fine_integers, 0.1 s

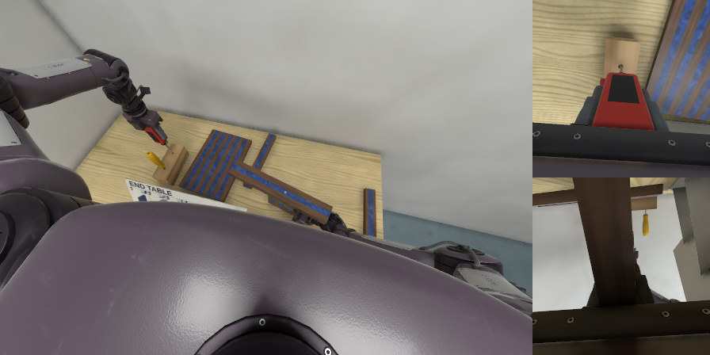R 353 13 111, 25 97 0, -97 25 0, 22. L 458 569 207, 0 1 -100, 4 -100 -1, 42. Base. Camera 111 14 792, 42 11 -90, 25 -97 0
35307,1263,11127,-10184,13147,10228,2178,45821,56917,20709,-31338,-555,74,4175,0,0,0

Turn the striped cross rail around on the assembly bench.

35475,1381,11085,-10183,13204,10290,0,45709,56945,17544,-31415,-457,21,3175,-35,-36,-10
